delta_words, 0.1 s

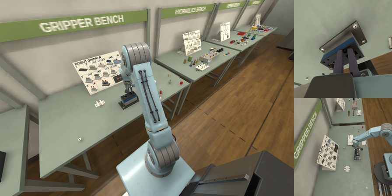R -149 567 609, -1 100 0, 97 1 24, 11. Base. Camera 664, 0 73 68, 100 0 0

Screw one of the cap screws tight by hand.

R right 1 near 2 ccw 26 open 11 B500500500
